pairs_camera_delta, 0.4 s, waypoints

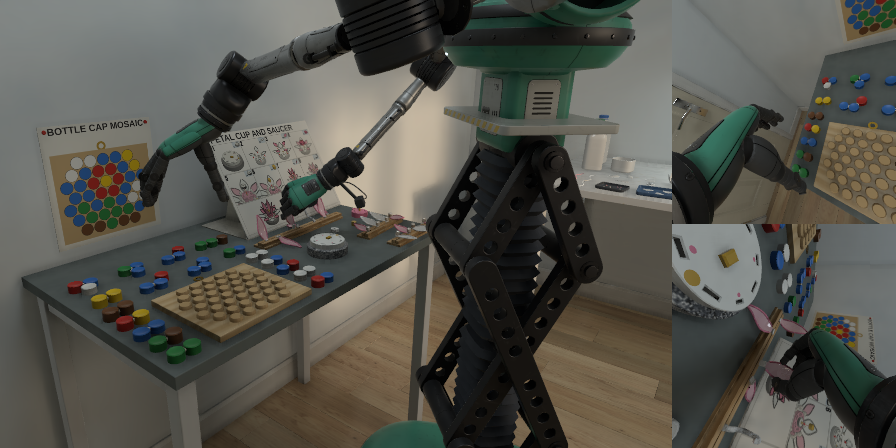R -125 -25 1355, -48 45 75, -71 30 -64, 12, tips 15 28 124, 15 66 125, 7 43 70, -10 41 62, -21 40 56. L -251 -47 844, 0 95 32, 99 -3 11, 96, tips 15 12 123, 21 -106 124, 4 -106 125, -13 -107 122, -28 -104 102. Base. Camera 476, 1 -95 -32

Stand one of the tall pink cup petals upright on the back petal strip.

R: position x=+0 y=+9 z=+3 rotation rx=+0.1 ry=+0.1 rz=-0.3 grip=-5 thumb thumb_x=+1 thumb_y=+3 thumb_z=-1 index index_x=+0 index_y=-3 index_z=-1 middle middle_x=+0 middle_y=+0 middle_z=+0 ring ring_x=+0 ring_y=+0 ring_z=+0 little little_x=+0 little_y=+0 little_z=+0 | L: position x=+0 y=+0 z=+0 | base forward=+0 left=+0 turn_left=+0.0
